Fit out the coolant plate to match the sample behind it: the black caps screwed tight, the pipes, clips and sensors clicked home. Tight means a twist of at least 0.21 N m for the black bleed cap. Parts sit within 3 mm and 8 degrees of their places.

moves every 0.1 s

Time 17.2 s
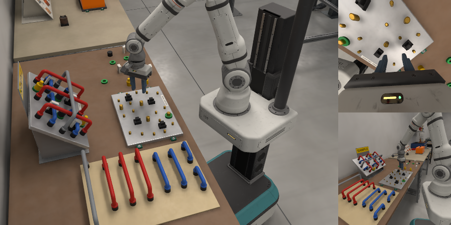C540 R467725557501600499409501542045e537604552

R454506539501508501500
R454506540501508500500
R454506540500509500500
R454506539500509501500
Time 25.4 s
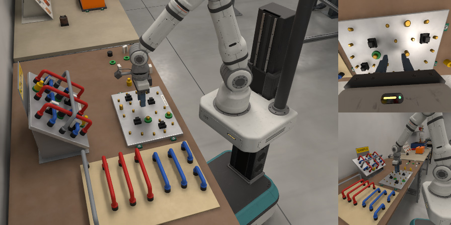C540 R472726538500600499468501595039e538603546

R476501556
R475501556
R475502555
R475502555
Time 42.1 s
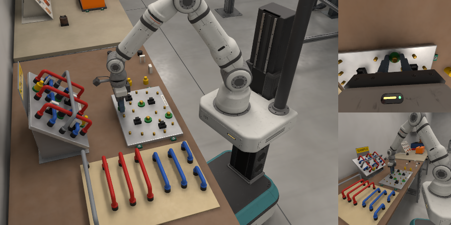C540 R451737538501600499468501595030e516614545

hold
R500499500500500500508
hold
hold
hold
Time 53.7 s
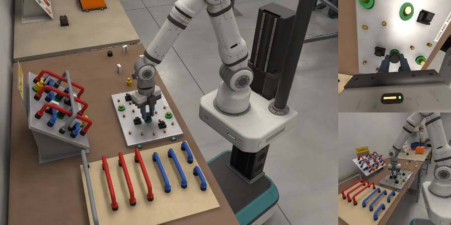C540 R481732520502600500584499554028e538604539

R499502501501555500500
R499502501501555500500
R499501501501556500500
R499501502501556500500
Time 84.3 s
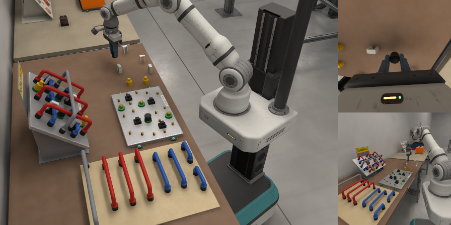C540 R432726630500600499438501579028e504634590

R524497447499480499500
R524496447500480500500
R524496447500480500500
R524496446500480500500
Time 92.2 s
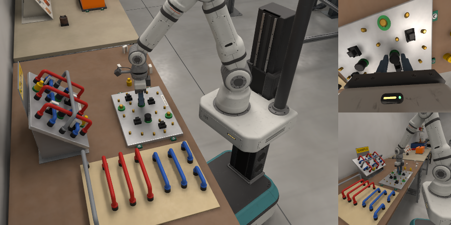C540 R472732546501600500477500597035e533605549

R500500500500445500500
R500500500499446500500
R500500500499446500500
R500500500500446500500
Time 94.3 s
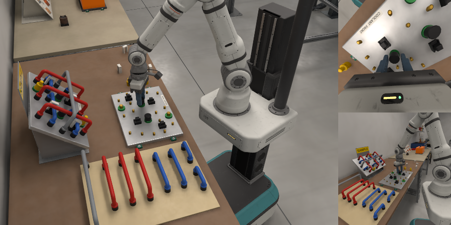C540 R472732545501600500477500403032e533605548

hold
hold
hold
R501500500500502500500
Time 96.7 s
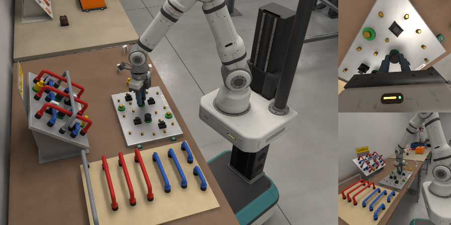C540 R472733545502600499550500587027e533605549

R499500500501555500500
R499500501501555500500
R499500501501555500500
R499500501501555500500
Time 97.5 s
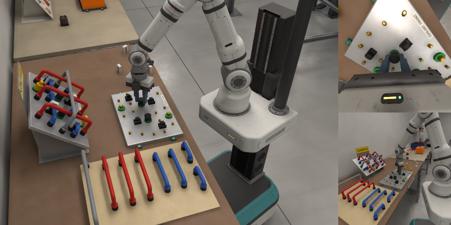C540 R472733545501600499587499451027e533605549

R500500501501555499500
R500499501501553499500
R500499501501542500500
R500499501500528500510
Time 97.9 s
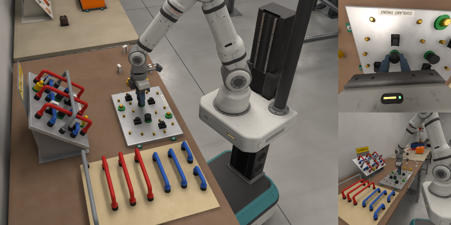C540 R472733545501600500539499408027e533605549

R500499500500514500508
hold
R501500500501501500500
R500500500500499500500
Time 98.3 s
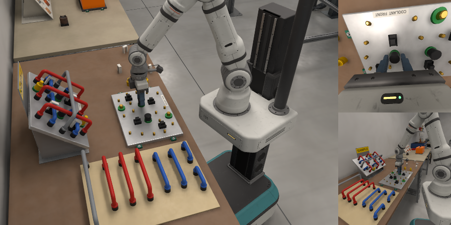C540 R472733546501600500531500405035e533605549

R500500500500492500500
R500500500500483500500
R500500500500468500500
R500500500500454500500
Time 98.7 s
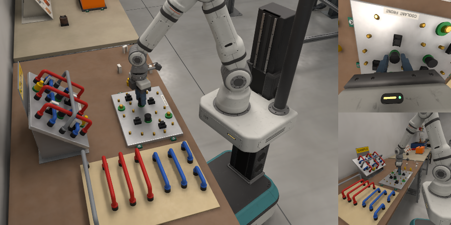C540 R472733546501600500561499420035e533605548

R500500500500447500500
R500500500499445500500
R500500500499445499500
R500500501500446500500
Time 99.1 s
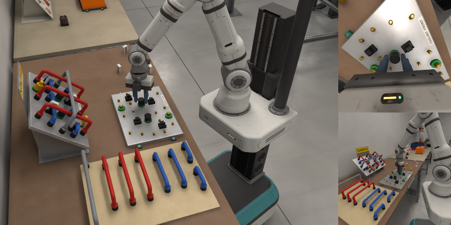C540 R472733546501600500599499486035e533605549

R500500500500446500500
R501499500500446500500
R500499500500445500500
R500500500499445500500
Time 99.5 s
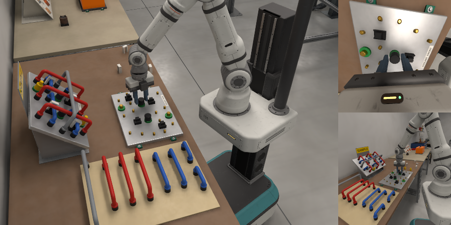C540 R472733546501600500581499559035e533605548

R500500500499446500500
R500500500500446500500
R500500500500446500500
R500500500500445500500
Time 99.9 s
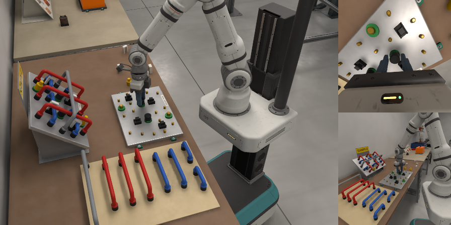C540 R472733545501600499517500599035e533605549

R500500500500445500500
R500500500500446500500
R500500500500446500500
R500500500500446500500
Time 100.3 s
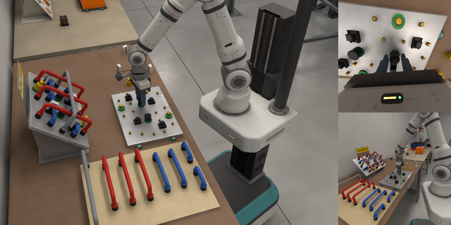C540 R472733546501600500443501582035e533605549

R500499500500445500500
R500499500500445500500
R500500500500446500500
R500500500500446500500
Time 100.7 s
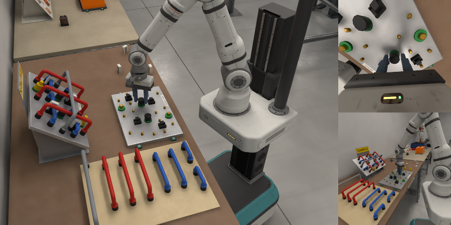C540 R472733546501600500402501519035e533605548

R500500500500446499500
R500500500500445499500
R500500500499445500500
R501500500499446500500
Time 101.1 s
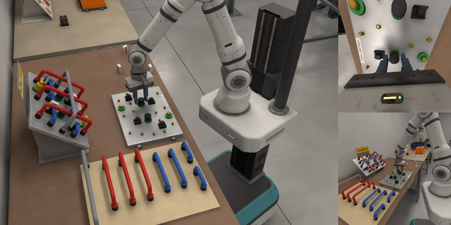C540 R472733545501600500417501444035e532605548

R500500501499446500500
R500500500500448500500
R500500500500458500500
R500499500500471500500
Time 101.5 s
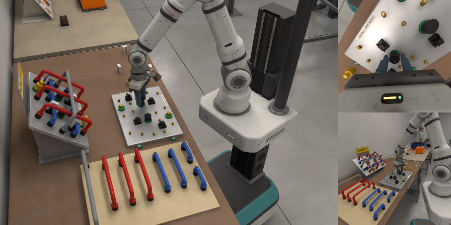C540 R472733546502600500469501405035e533605548

R500500500500485500500
R500500500
hold
hold
R500500500499500500465
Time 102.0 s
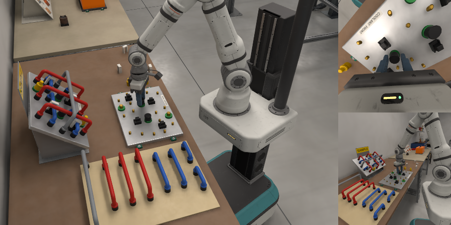C540 R472733546501600500477500403035e533605548

hold
hold
hold
hold
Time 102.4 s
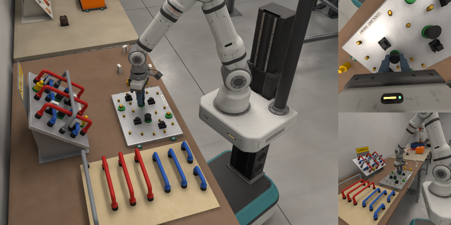C540 R472733546501600499477500403027e533605549

hold
R500500500500505500500
R500501500501512500500
R500501500501525500500
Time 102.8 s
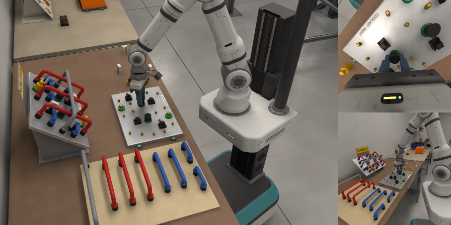C540 R472733546501600499469500405027e533605549

R500501500501540500500
R500501500501551500500
R500501500501554500500
R500501500501555500500
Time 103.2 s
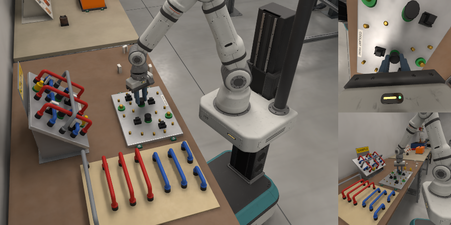C540 R472733546501600499419500442027e533605549

R500501500501555500500
R500501500501555499500
R500501500501555499500
R500501500501555499500
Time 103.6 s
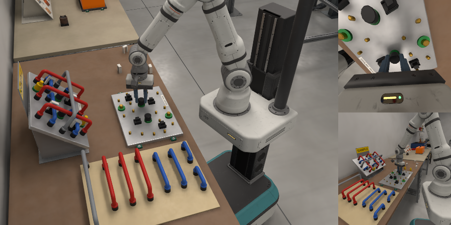C540 R472733546501600499401501516027e533605549

R500501500501555499500
R499501500501555499500
R499501500500554499500
R499501500500554500500
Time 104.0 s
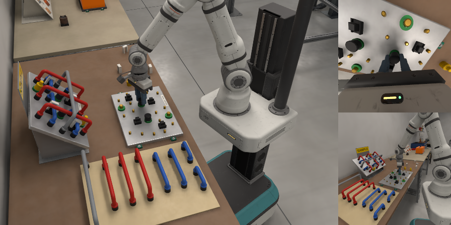C540 R472733546501600500441501580027e532605549

R499501500500555500500
R499501500500555500500
R499501500500555500500
R499500500501555500500
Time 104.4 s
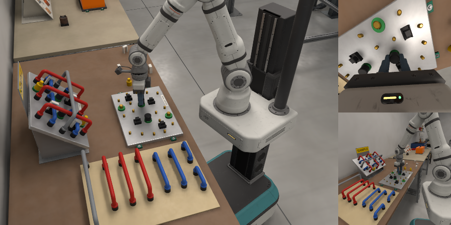C540 R472733546501600499514500599027e533605549

R499500500501555500500
R499500500501555500500
R499500500501555500500
R499500500501554500500
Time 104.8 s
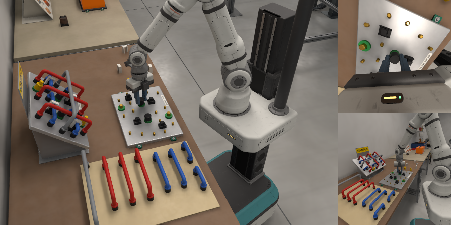C540 R472733545501600499579500561027e533605549

R499500500501554499500
R499500500501555499500
R499500500501555499500
R500500500501555500500
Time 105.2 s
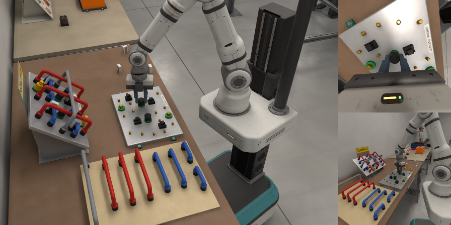C540 R472733545501600499599499488027e532605549

R500500500501554500500
R500500500500554500500
R500500500500554500500
R500500500500548500500
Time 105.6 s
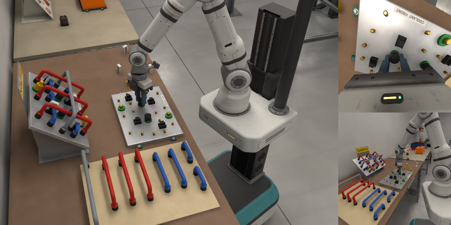C540 R472733546501600499563499422027e532605549

R500500500500536500500
R500500500500522500510
R500500500500509500508
hold
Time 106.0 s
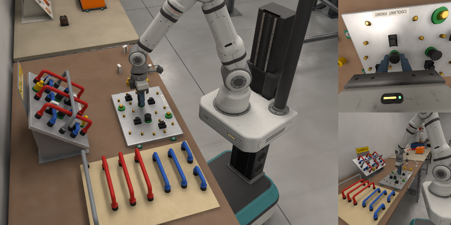C540 R472733546501600499531499405037e532605549

hold
R500499500500496500500
R500499500500489500500
R500500500500475500500
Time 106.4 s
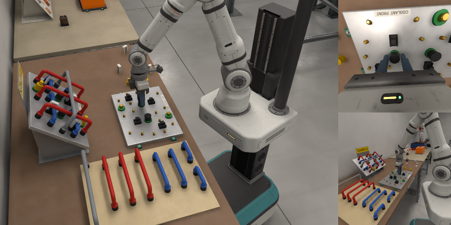C540 R472733546501600499538499407035e533605549

R500500500500460500500
R500500500500450500500
R500500500500446500500
R500500500500445500500
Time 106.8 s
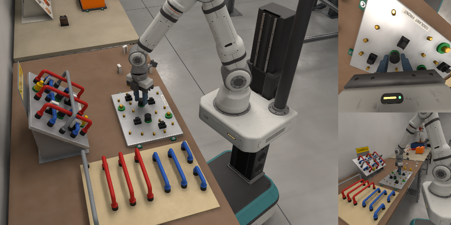C540 R472733546501600500586499449035e532605548

R500500500500445500500
R500500500500446499500
R500500500500446499500
R500500500499446500500
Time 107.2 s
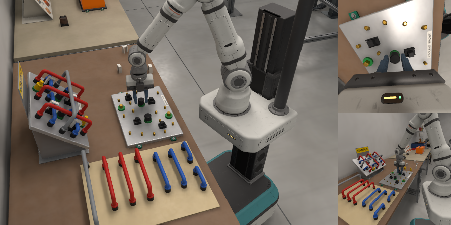C540 R472733545501600500597499524035e532605548

R500499500499445500500
R500499501499445500500
R500500500500446500500
R500500500500446500500
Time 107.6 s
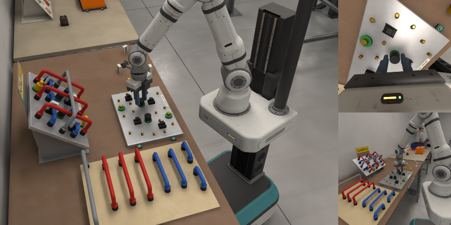C540 R472733546501600499553500585035e532605549

R500500500500446500500
R500500500500445500500
R500500500500445500500
R500500500500446500500
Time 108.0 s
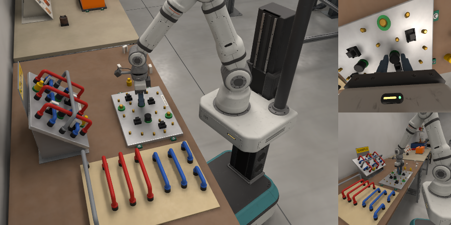C540 R472733546501600500478500597035e532605548

R500500500499446500500
R500500500499446500500
R500500500500445500500
R500499500500445500500
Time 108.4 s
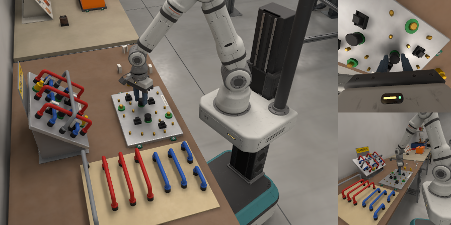C540 R472733546501600499416501554035e532605549

R500500500500446500500
R500500501500446500500
R500500500500445500500
R500499500500445500500
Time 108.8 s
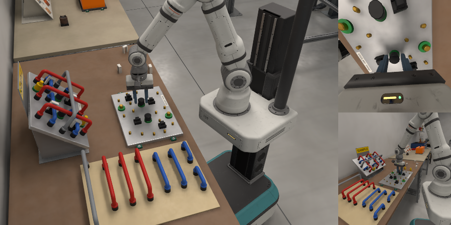C540 R472733546501600500402501480035e532605549

R500500500500446500500
R500500500499446500500
R500500500499446500500
R500500500500452500500
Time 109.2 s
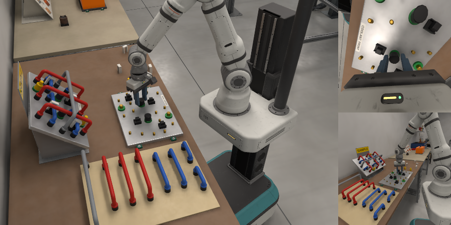C540 R472733546501600499444500417035e532605549

R501500500500465500500
R500500500500479500500
R500499500500491500500
hold
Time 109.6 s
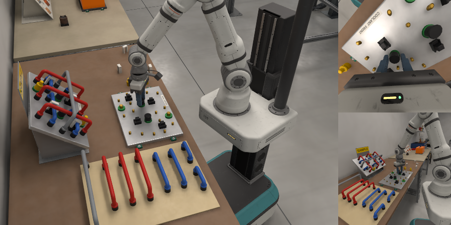C540 R472733546501600500476500403035e532605548

R500500500
hold
R500500500500500500465
hold
hold
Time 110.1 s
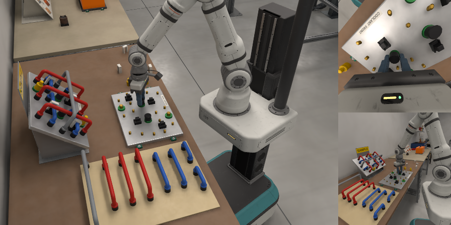C540 R472733546501600500476500403028e532605548

hold
hold
hold
R500500500500504500500
R500501500500512500500
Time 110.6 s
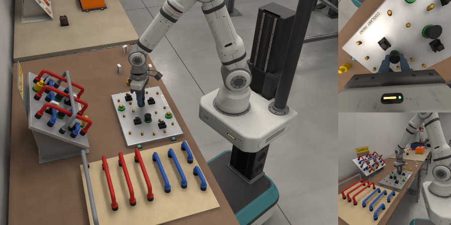C540 R472733546501600500475500403027e532605548

R500502500500525500500
R500502500500540500500
R500502500500551500500
R500502500500556500500
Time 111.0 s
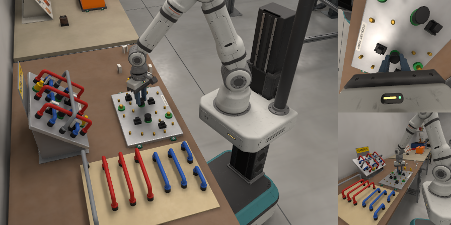C540 R472733546501600500431501428027e532605549

R500502500500556500500
R500501500501556500500
R500501500501556500500
R500501500501556500500
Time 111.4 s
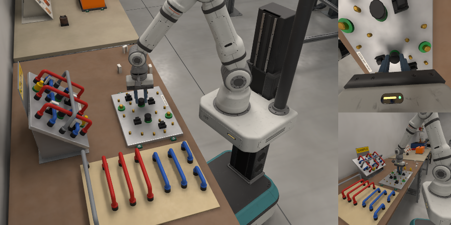C540 R472733546501600500400501498027e532605549

R499501500501556500500
R499501500501556500500
R499501500501555500500
R499501500501555500500
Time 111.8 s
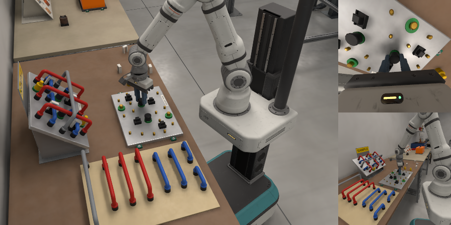C540 R472733546502600499428501570027e532605549

R499501500501556500500
R499501500501556500500
R499501500501555500500
R499501500501555500500
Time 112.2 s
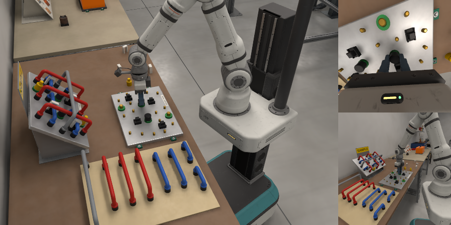C540 R472733546502600499498501600027e532605549

R499501500501556500500
R499501500501557500500
R500501500501551500500
R500500500500538500500
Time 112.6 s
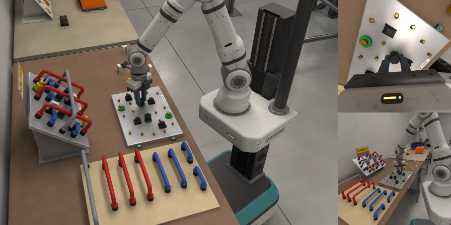C540 R472733546501600500567499575028e532605549

R500500499500523500500
R499500500500511500500
hold
hold
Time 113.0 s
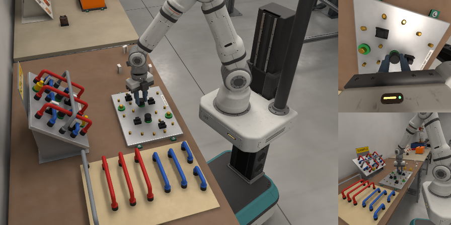C540 R472733546501600499580499560027e532605549

R500500500500501500510
R500500500500501500508
hold
R500500500
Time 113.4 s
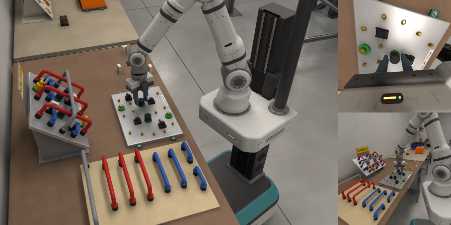C540 R472734546501600499580499560035e532605549

hold
hold
R500492500
R500482501
R500472504
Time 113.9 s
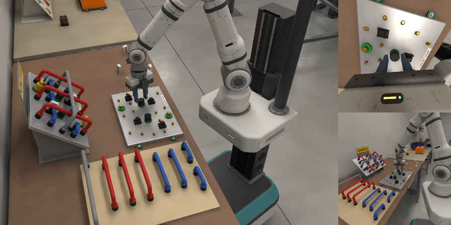C540 R472729546501600499580499559035e534604549

R501469509500498500500
R501476525500492500500
R502487542500487500500
R502497553500485500500
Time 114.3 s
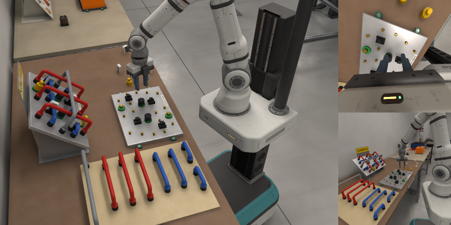C540 R472721558501600499572500569035e542602552

R502502555500484500503
R503504556500484500500
R503505556501484500500
R502505553501485500500
